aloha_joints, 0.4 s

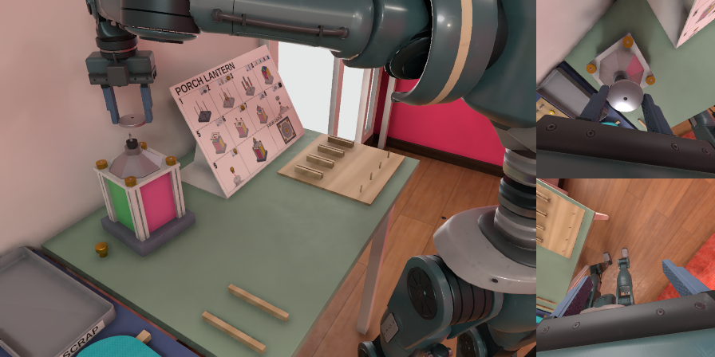R joints 92 52 -62 120 -73 115 -109, 357 -215 416, 0 0 -100, 0 -100 0, 110. L joints 32 103 -45 81 -77 79 -23, 308 647 271, 0 0 -100, -8 -100 0, 53. Torso joints 488. Base. Camera -458 493 614, 82 -12 -55, -15 -99 0
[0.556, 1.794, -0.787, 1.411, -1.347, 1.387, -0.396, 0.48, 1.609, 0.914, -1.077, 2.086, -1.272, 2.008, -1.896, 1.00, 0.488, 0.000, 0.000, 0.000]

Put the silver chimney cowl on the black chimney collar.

[0.545, 1.763, -0.788, 1.358, -1.360, 1.379, -0.420, 0.41, 1.609, 0.914, -1.077, 2.086, -1.272, 2.008, -1.896, 1.00, 0.488, 0.000, 0.000, 0.000]
